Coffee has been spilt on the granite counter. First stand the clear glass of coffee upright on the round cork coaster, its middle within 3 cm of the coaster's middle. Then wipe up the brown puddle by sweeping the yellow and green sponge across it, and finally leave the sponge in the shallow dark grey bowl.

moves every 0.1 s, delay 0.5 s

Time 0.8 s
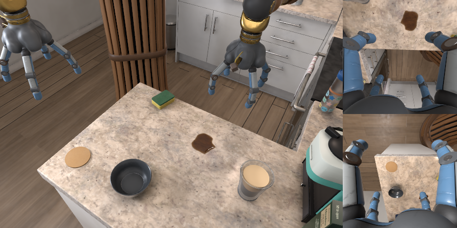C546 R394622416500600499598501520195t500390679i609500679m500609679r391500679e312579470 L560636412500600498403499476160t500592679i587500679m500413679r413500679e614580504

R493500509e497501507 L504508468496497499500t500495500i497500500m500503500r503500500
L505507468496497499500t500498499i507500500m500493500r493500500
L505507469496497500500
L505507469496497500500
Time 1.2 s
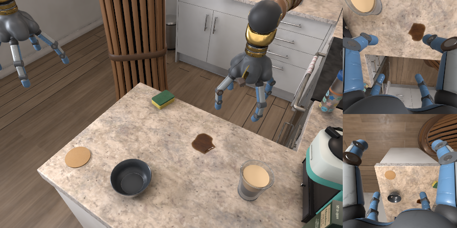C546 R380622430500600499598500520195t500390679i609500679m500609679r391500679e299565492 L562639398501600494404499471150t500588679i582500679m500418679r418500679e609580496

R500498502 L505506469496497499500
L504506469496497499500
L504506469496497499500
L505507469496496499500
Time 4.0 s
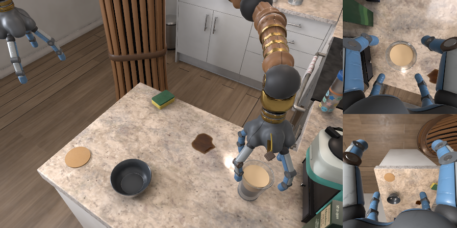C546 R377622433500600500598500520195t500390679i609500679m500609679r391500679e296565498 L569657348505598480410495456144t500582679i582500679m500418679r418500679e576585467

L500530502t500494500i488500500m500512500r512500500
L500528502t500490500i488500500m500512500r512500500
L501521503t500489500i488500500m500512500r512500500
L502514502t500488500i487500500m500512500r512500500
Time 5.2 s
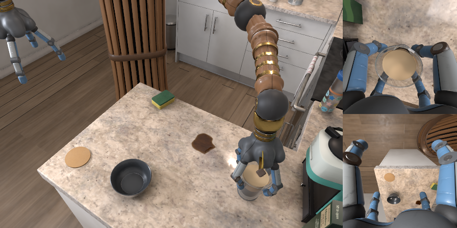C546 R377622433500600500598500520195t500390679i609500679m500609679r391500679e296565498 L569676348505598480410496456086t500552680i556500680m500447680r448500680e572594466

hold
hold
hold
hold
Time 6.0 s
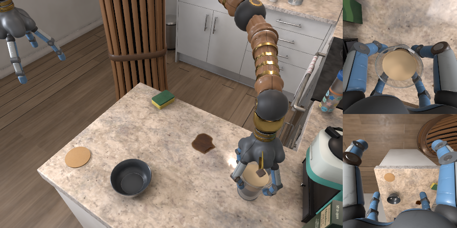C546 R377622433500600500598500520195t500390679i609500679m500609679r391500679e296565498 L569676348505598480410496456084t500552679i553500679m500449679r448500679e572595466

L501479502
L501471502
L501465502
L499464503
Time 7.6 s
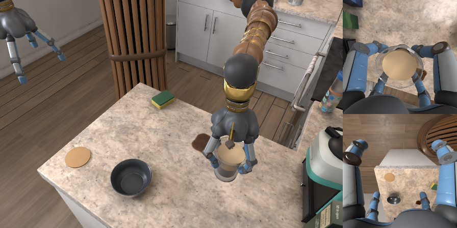C546 R377622433500600500598500520195t500390679i609500679m500609679r391500679e296565498 L546653353505598480410496456083t500552679i553500679m500449679r448500679e576585467

L456498512e479506491
L456498512e477505490
L456498513
L455497512
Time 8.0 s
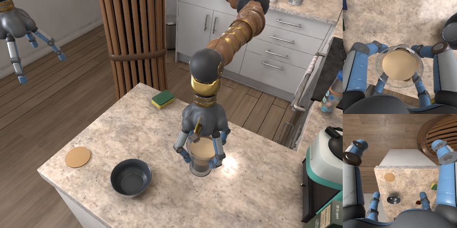C546 R377622433500600500598500520195t500390679i609500679m500609679r391500679e296565498 L523653358505598480410496456083t500552678i553500679m500449679r448500679e572585465

L456497512
L456498512
L456498512i476500493r523501492
L456498513
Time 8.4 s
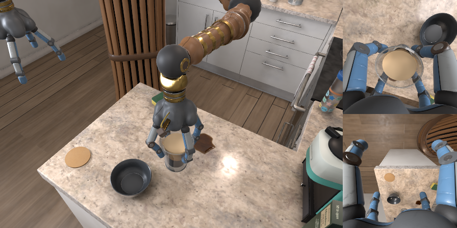C546 R377622433500600500598500520195t500390679i609500679m500609679r391500679e296565498 L503653363505598480410496456083t500552678i553500679m500449679r448500679e565586461

L456498513
L456498512
L456497512
L456497512e464505495
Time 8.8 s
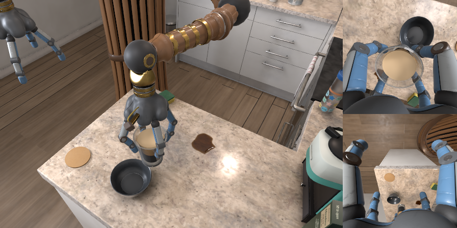C546 R377622433500600500598500520195t500390679i609500679m500609679r391500679e297565498 L483653367505598480410496456083t500552678i553500679m500449679r448500679e555585457

L456498512e463505496
L456499513e463499497
L456497512e461499498
L456497513e459500499
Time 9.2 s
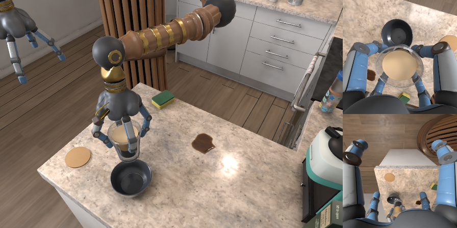C546 R377622433500600500598500520195t500390679i609500679m500609679r391500679e297565498 L466653371505598480410496456083t500552679i553500679m500449679r448500679e542584453

L456498513
L457497512
L459499512
L463501511
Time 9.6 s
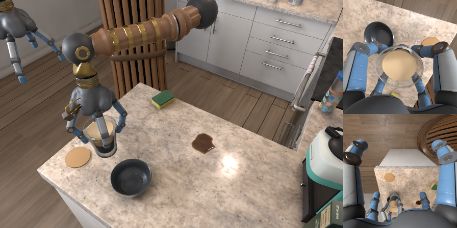C546 R377622433500600500598500520195t500390679i609500679m500609679r391500679e297565498 L443653376505598480410496456083t500552679i553500679m500449679r448500679e527585451

L473508508
L485516505
L495522504
L501524502
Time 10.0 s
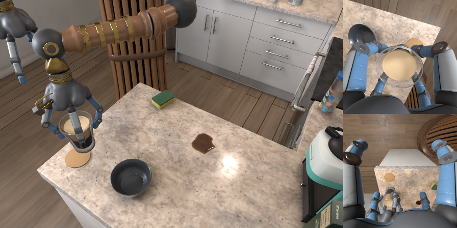C546 R377622433500600500598500520195t500390679i609500679m500609679r391500679e297565498 L423653380505598480410496456083t500552679i553500679m500449679r449500679e510584451

L502523502
L501522502
L500516502m501523492
L500509502
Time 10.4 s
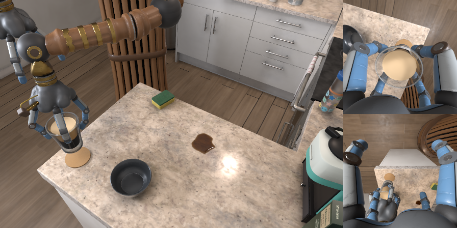C546 R377622433500600500598500520195t500390679i609500679m500609679r391500679e297565498 L412659383505598480410496456083t500552679i553500679m500449679r448500679e498586453

L501503502
hold
hold
hold
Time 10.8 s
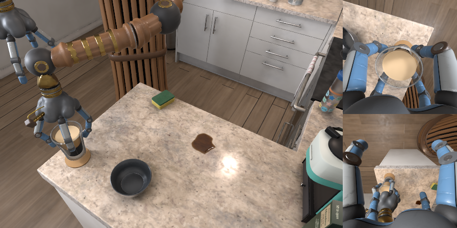C546 R377622433500600500598500520195t500390679i609500679m500609679r391500679e297565498 L413670383505598480410496456083t500552679i553500679m500449679r448500679e497591454

hold
hold
L501501502
L501504502
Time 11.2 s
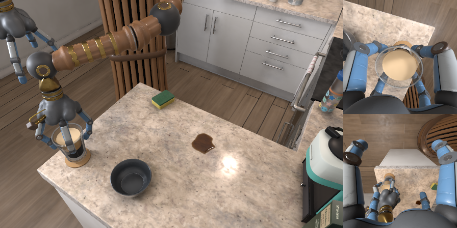C546 R377622433500600500598500520195t500390679i609500679m500609679r391500679e297565498 L412672383505598480410496456083t500552679i553500679m500449679r449500679e497593454

L501505502
L501504501
L501502501
L501499502
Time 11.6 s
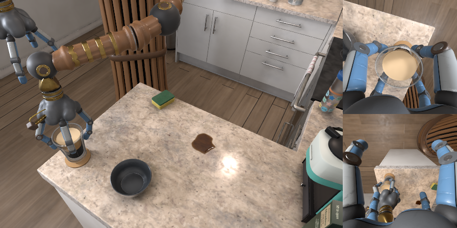C546 R377622433500600500598500520195t500390679i609500679m500609679r391500679e297565498 L412672383505598480410495456083t500552679i553500679m500449679r449500679e497593454

hold
hold
hold
hold
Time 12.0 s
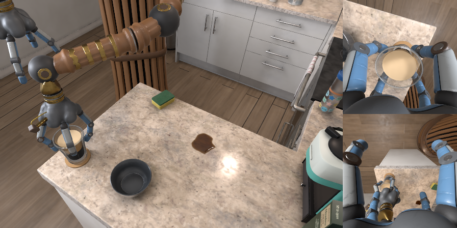C546 R377622433500600500598500520195t500390679i609500679m500609679r391500679e297565498 L413675383505598480410496456083t500552679i553500679m500449679r449500679e496594455

hold
L501498502
hold
hold
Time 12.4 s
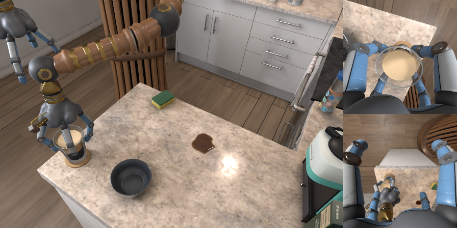C546 R377622433500600500598500520195t500390679i609500679m500609679r391500679e297565498 L413675383505598480410495456083t500552679i553500679m500449679r449500679e497595455

L501499501t500488497i491501498m500520494r508501498
Lt500503503i509500505m500501502r489501504
Lt500531506i548500503m500475505r448500502
Lt500547503i579500487m500449502r415500485
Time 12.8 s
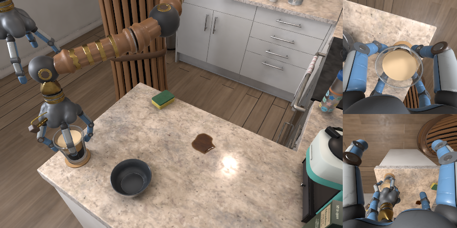C546 R377622433500600500598500520195t500390679i609500679m500609679r391500679e297565498 L412675383505598480410495456083t500552679i553500679m500449679r449500679e497595455

Lt500548498i571500481m500449499r420499475
Lt500530495i541500482m500464495
Lt500514496i516500490m500484496r480500486
Lt500505498i514500489
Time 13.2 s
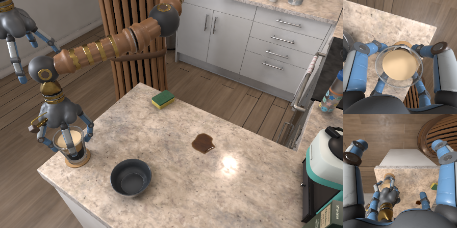C546 R377622433500600500598500520195t500390679i609500679m500609679r391500679e297565498 L413675383505598480410495456087t500554680i558500682m500448680r444501681e496595455

Lt500502499m500497499
Lt500498499m500500499
L501495502t500489499m500506499
L501488502t500487500m500511500
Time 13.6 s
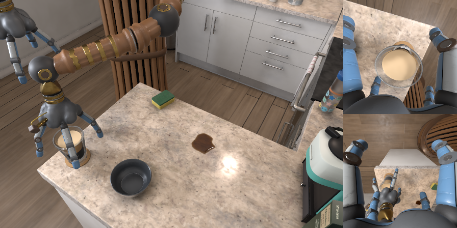C546 R377622433500600500598500520195t500390679i609500679m500609679r391500679e297565498 L412675383505598480410495456192t500607680i634500667m500395681r358500661e496595455

L501476502t500489500m500511500
L501464501t500493500m500511500
L501456501500501500500t500495500m500511500
L502451502501502500500t500496500m500511500
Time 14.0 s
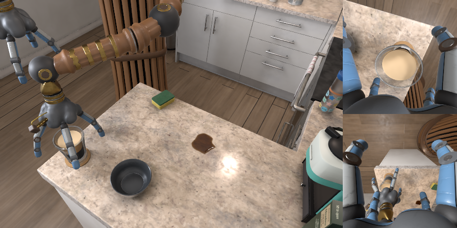C546 R377622433500600500598500520195t500390679i609500679m500609679r391500679e297565498 L413675383505598480410495456195t500608679i646500658m500392679r355500659e496595455

L510463509501506499500t500495500m500511500
L521481520502512499500t500493500m500511500e528498495
L531498528503515499500t500492500m500511500
L536508533503516499500t500492500m500511500
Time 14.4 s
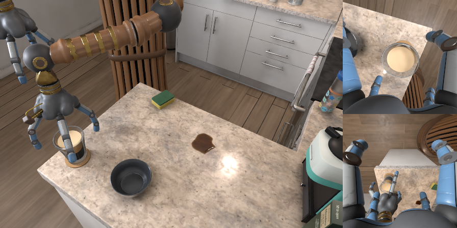C546 R377622433500600500598500520195t500390679i609500679m500609679r391500679e297565498 L412663383505598480410495456168t500594679i646500657m500406679r355500659e498590454

L538512535504516499500t500492500m500511500
L537513536504516498500t500493500m500511500
L537513536504516498500t500492500m500512500
L537513536504516498500t500492500m500512500
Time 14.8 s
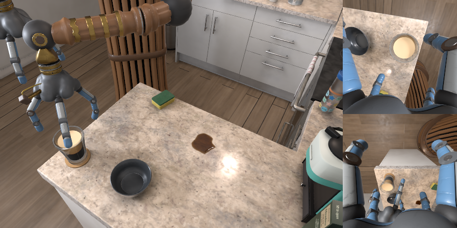C546 R377622433500600500598500520195t500390679i609500679m500609679r391500679e297565498 L418650388503598480405497468148t500587679i646500657m500419679r355500659e506583452

L537513535504515498500t500492500m500510500
L537513535504515499500t500489500m500506500e538511510
L537513536504516499500t500488500m500504500e538512512
L538513536504516498500t500488500e536510513
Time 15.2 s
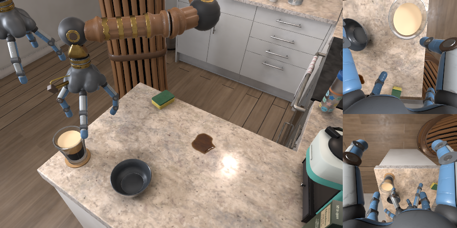C546 R377622433500600500598500520195t500390679i609500679m500609679r391500679e297565498 L434655403500599483400499493125t500577679i646500657m500432679r355500659e529587452

L537512536504516498500t500498499i499500501m500506498r499500499e537509515
L537512536504516498500t500499500i500499500m500500499
L537513535504515498500t500498500m500499500r498500498
L537513535504515499500
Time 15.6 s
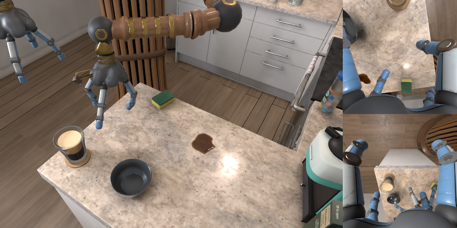C546 R377622433500600500598500520195t500390679i609500679m500609679r391500679e297565498 L450661419499599487401501517103t500566679i646500657m500443679r355500659e549590456

L537513536504516499500
L537513536504516498500i500501500
L536512535504516498500e531503522
L536512534503515499500e531505525
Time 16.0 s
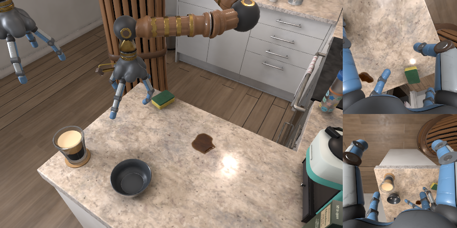C546 R377622433500600500598500520195t500390679i609500679m500609679r391500679e297565498 L464665432498600491407502538093t500560679i646500658m500447678r356500659e566593463

L530515529503513499500
L522518522503510499500
L512517513502505499500
L505515506
